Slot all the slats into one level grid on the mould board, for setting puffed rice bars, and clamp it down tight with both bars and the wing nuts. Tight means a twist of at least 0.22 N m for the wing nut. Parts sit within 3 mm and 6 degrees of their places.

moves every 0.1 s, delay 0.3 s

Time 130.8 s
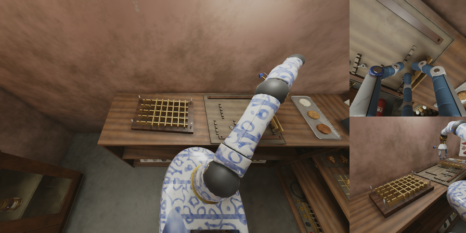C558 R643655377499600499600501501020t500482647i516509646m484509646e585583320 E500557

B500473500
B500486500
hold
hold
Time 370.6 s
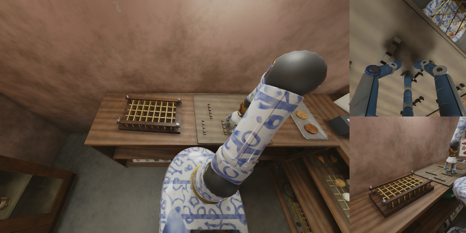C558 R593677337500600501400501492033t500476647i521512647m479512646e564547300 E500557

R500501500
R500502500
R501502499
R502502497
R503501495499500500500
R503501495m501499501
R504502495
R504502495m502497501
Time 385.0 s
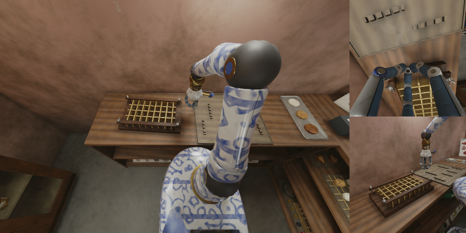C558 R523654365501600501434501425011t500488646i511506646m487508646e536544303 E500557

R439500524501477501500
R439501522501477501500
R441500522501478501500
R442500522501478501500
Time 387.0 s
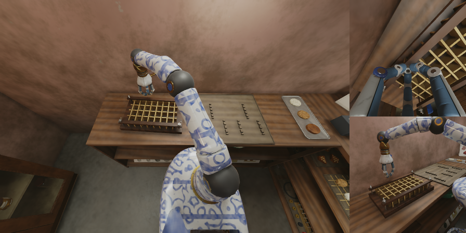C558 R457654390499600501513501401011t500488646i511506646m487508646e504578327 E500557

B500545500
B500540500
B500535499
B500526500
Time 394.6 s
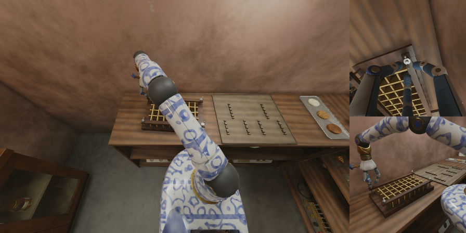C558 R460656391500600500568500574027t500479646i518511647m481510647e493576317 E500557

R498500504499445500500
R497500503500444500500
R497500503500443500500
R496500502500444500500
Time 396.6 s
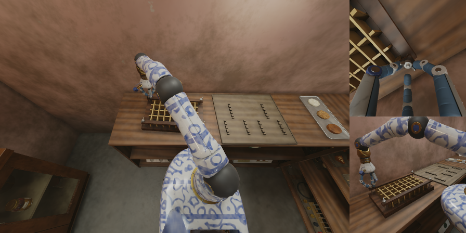C558 R459661393500600500488500599028t500478647i520510647m481511647e496580322 E500557

R500500495500561500500
R499499495500561500500i498500500
R498499496500562500500
R497500497500561500500
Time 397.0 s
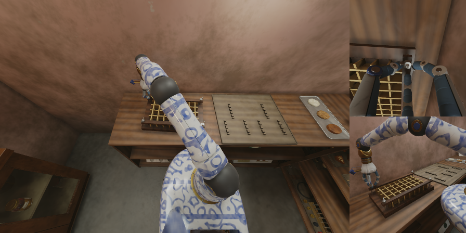C558 R460661391500600500569500573027t500479647i519511646m481511647e492578318 E500557

R496499498500553500500i499500500
R499498500500512500500t500501500i501500500
R503496502500467500500
R505494503500444500500
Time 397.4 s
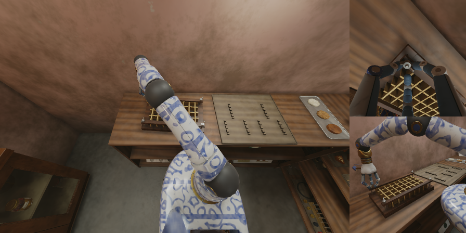C558 R459661389499600500600501496026t500479647i517511646m481511647e488579315 E500557

R503493504500440500500
R502493505500440500500t500499500
R501493505500439500500e508501507
R500494505500439500500e506503507
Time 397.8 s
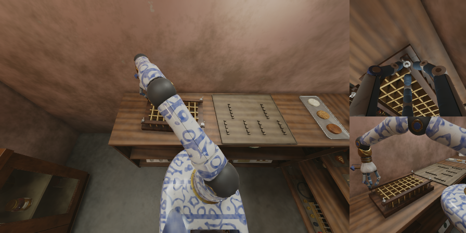C558 R460659390500600500583500556026t500479647i519511647m481511647e492577317 E500557

R499496505500438500500
R498498505500439500500
R496499504500439500500
R496499503500440500500
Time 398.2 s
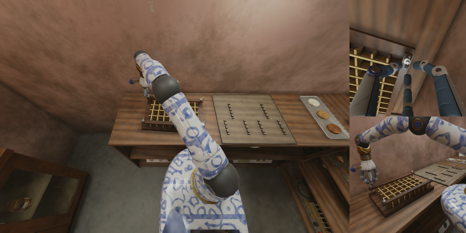C558 R460657392500600500508500600027t500478647i519511647m481511647e495578320 E500557

R496500502500440500500
R495500501500439500500
R495500499500439500500
R495500498500439500500
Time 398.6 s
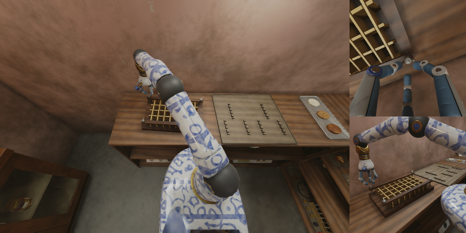C558 R458656394500600500428500570027t500478647i519511647m481511647e498581323 E500557

R496502497500438500500
R496509497500439500500
R497514497500447500500
R499511499500489500500
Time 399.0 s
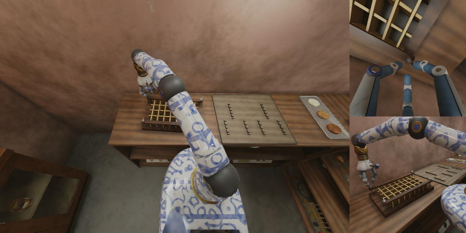C558 R456657393500600500401500488027t500478647i519511647m481511647e500582325 E500557

R502505502500534500500
R503501503500557500500
R504500503500562500500
R505500502500561500500
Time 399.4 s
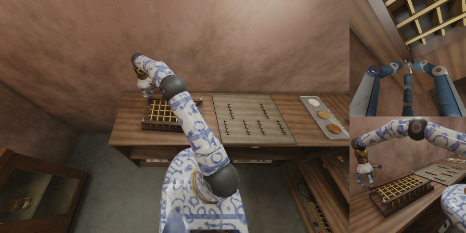C558 R456661392500600500405500468027t500478647i519511647m481511647e500584326 E500557

R506500501500562500500
R505500499500562500500
R505500498500561500500i498500500e492494492
R504500497500562500500t500501500i497500500
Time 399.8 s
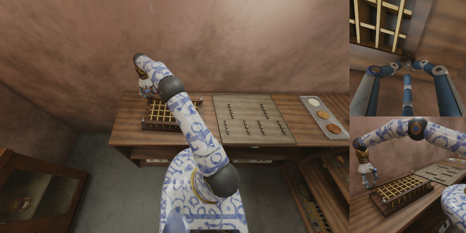C558 R458661394500600500416500554028t500478647i520511647m481511647e498583325 E500557

R504499496500561500500
R503499496500562500500
R502500496500561500500i497500499
R501500495500561500500t500501499
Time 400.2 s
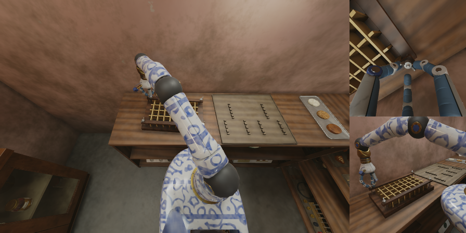C558 R459661393500600499490501599028t500478647i520511647m481511647e495580321 E500557

R500500495500562500500
R498500495500562500500
R497499496500561500500
R497499496500561500500
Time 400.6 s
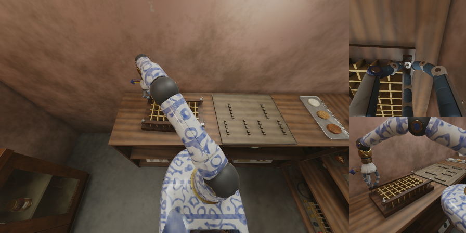C558 R460661391500600499571501571027t500479646i518510647m481511647e492578318 E500557

R496499497500558500500i501500500
R497500499500537499500
R499500500500514499500
R500500500500502500500
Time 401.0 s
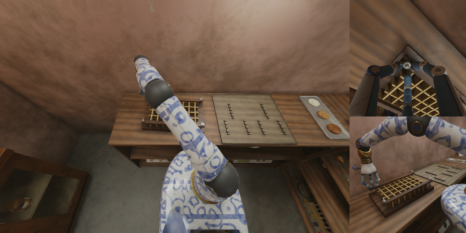C558 R459661389499600500600501491026t500479646i517511646m481511647e488579315 E500557

hold
R501499501500496500500
R502498502500477500500t500500501
R503496502500456500500
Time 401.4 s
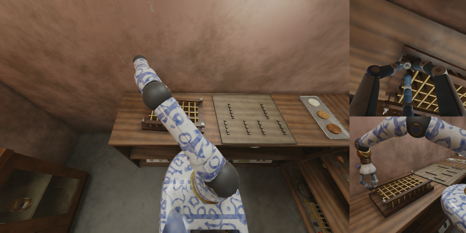C558 R459661389500600500598500479026t500479646i518511647m481511647e487580315 E500557

R504494503499445500500
R503493503499444500500
R502492504500443501500e508497505
R501492504500443501500
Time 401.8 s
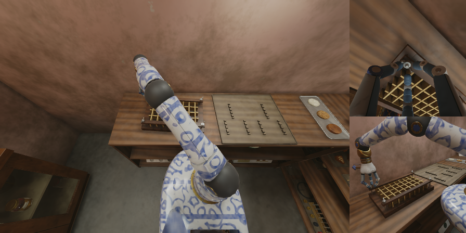C558 R460660390500600499595500531026t500479647i518511647m481511647e490578316 E500557

R501494504500444500500
R500496505500443500500
R499497505500444500500
R498499504500444500500
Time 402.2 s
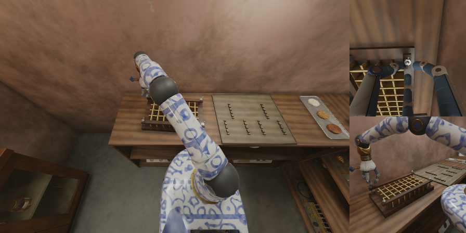C558 R460657391500600499541500591026t500479647i518511647m481511647e494578319 E500557

R497500504500443500500
R496500503500443500500
R495500502500443500500
R495500501500444500500
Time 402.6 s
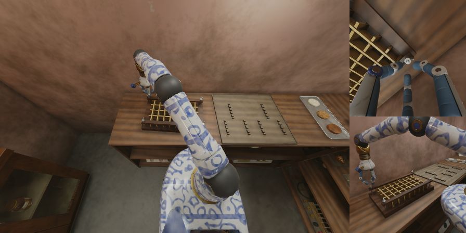C558 R459656393501600500462500592026t500479647i518511647m481511647e497580322 E500557

R495500500500443500500
R496502498500443500500
R496508497500443500500
R497514498500451500500
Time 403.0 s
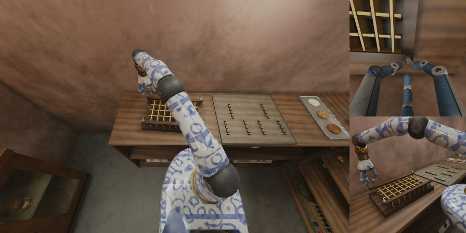C558 R457656394501600500406500534026t500479647i518511647m481511647e498582324 E500557

R499512500500491500500
R502506501500535500500
R504501501500557500500
R505500501500561500500
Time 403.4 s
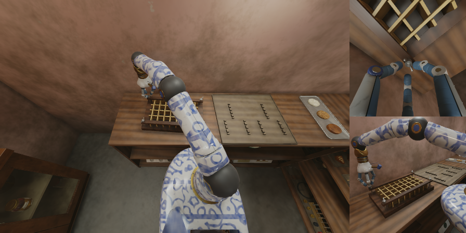C558 R456661393500600500402500480026t500479647i518511647m481511647e499584326 E500557

R506499501500561500500
R505499499500561500500t500500499e492496493
R505499498500562500500e491495492
R504499497500562500500i498500500
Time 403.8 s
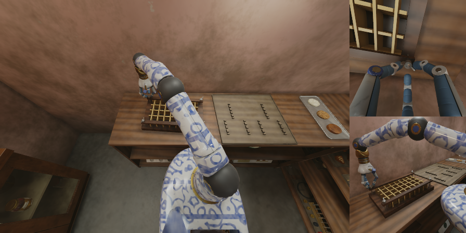C558 R458661393501600500420500560027t500479647i519511647m482511647e498583324 E500557

R504499496500562500500
R503499496500561499500
R501500496500560499500
R500500495500562500500i498501499
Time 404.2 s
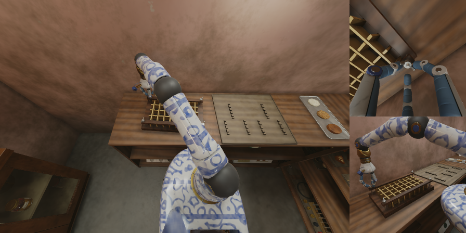C558 R459661392500600499498501600027t500479646i519510647m482511647e495580321 E500557

R499500495500561500500
R498500495500562500500i500500499
R497500496500562500500i501500500
R496500497500561500500
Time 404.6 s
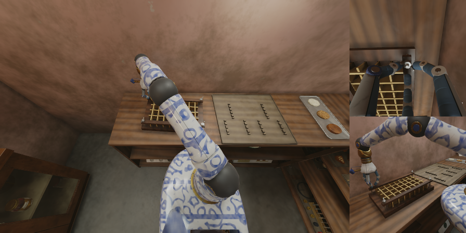C558 R460661391500600499576501565027t500478646i518511646m482511647e491579318 E500557

R496500498500562500500
R496499499500553500500t500500501
R499498500500512500500
R503497501500467500500t500499501
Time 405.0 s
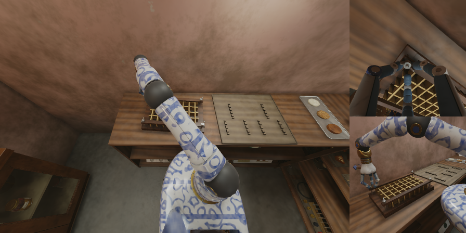C558 R459661389499600499598501482026t500479646i518511646m482511647e487580315 E500557

R505494502500444500500
R505492503500438500500e508495503
R504492504500439500500e508497505
R502493504500439500500
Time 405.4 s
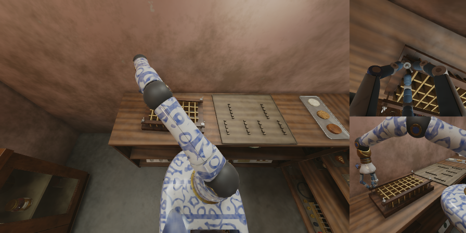C558 R459660389499600499600501505027t500479647i519511646m481511647e489579315 E500557

R502494505500439500500t500500499
R501496505500440500500
R499498505500439500500
R498499505500439500500
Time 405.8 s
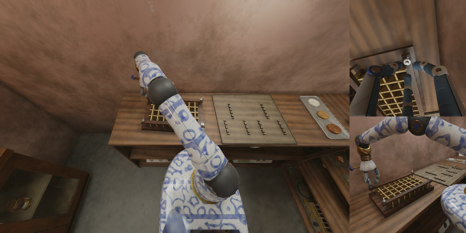C558 R460657391500600499559501581027t500478647i519511646m481511647e493578318 E500557

R497500504500439500500
R496500503500439500500
R496500502500439500500
R495500501500439500500
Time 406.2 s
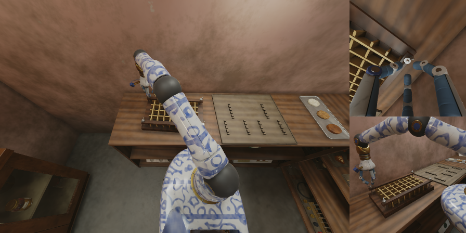C558 R459656393501600500475500597027t500478646i519511646m482511647e496580321 E500557

R495501500500438500500
R495502499500439500500
R496508498500439500500
R496513498500447500500
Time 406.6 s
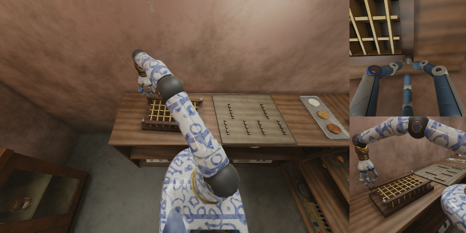C558 R457657393501600501409500541027t500478646i519511646m482511647e498582324 E500557

R499511500500488500500
R502506501500534500500
R504502501500557500500
R505500501500561500500
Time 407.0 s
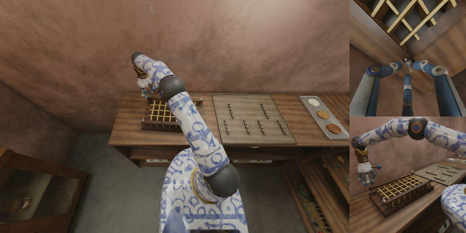C558 R456661393500600501402501481027t500478646i519511646m482511647e499583325 E500557

R505499501500562500500e493498494
R505499499500562500500
R505499498500562500500
R505499497500561500500i498500500
